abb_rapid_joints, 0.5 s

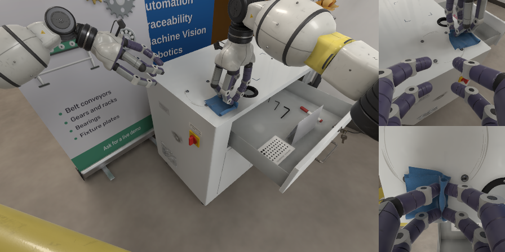R joints 92 -6 -82 42 -92 97 -97, 856 61 888, -3 2 -100, 82 -57 -4, 0, tips 29 -12 235, 29 14 235, -29 12 235, -29 -13 234. L joints 61 61 -48 95 -68 63 -131, 806 366 981, 35 -74 -58, -90 -43 0, 40, tips 29 33 235, 29 -33 234, -29 -33 234, -29 33 235. Torso joints 535. Camera 149 23 1402, 67 20 -71, 29 -96 0
T_ROB_R: MoveAbsJ [92.0,-5.6,-82.1,42.4,-92.4,96.6,-97.1], vmax, fine, tool0;
T_ROB_R: g_MoveTo 0.5;
T_ROB_R: Set_thumb [29.4,-11.8,234.8];
T_ROB_R: Set_index [29.5,14.3,235.5];
T_ROB_R: Set_middle [-29.5,11.9,234.9];
T_ROB_R: Set_ring [-29.5,-13.0,234.5];
T_ROB_L: MoveAbsJ [61.4,61.2,-48.1,95.2,-68.4,63.2,-130.7], vmax, fine, tool0;
T_ROB_L: g_MoveTo 40.4;
T_ROB_L: Set_thumb [29.4,33.0,234.8];
T_ROB_L: Set_index [29.5,-33.0,234.4];
T_ROB_L: Set_middle [-29.5,-32.9,234.4];
T_ROB_L: Set_ring [-29.5,32.9,235.0];
Set_torso [535.0];

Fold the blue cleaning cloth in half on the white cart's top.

T_ROB_R: MoveAbsJ [93.5,-5.8,-81.5,42.5,-91.7,98.0,-96.7], vmax, fine, tool0;
T_ROB_R: g_MoveTo 0.0;
T_ROB_R: Set_thumb [29.4,8.7,225.0];
T_ROB_R: Set_index [29.5,-16.2,220.7];
T_ROB_R: Set_middle [-29.5,-16.8,220.6];
T_ROB_R: Set_ring [-29.5,14.5,221.0];
T_ROB_L: Set_middle [-29.5,-32.6,234.3];
T_ROB_L: Set_ring [-29.5,32.6,234.9];
